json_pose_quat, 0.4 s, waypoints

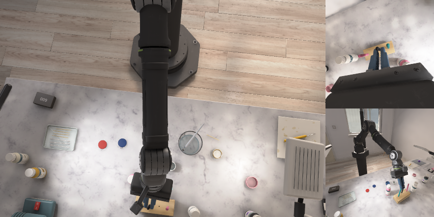R 566 661 118, 42 36 -83, 65 -76 1, 8. Camera 471 629 1007, -13 -19 -97, -79 61 -2
{"arm": {"position": [0.566, 0.661, 0.118], "rotation": [0.098, -0.897, -0.335, -0.272], "gripper": 0.008}}

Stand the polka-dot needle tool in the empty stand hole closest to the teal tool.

{"arm": {"position": [0.566, 0.661, 0.107], "gripper": 0.000}}
